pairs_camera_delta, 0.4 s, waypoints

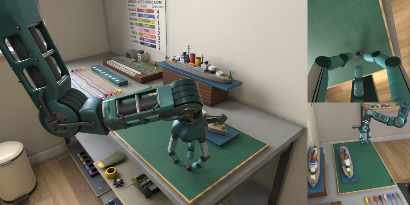R 100 163 641, 6 89 46, -31 45 -84, 27, tips 0 -22 153, 19 11 153, -19 11 153. Base. Camera 491, -5 -89 -46

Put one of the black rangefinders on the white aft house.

position x=+1 y=+16 z=+8 rotation rx=+0.0 ry=-0.5 rz=-0.2 grip=-13 thumb thumb_x=+0 thumb_y=+7 thumb_z=+0 index index_x=-6 index_y=-4 index_z=+0 middle middle_x=+6 middle_y=-4 middle_z=+0
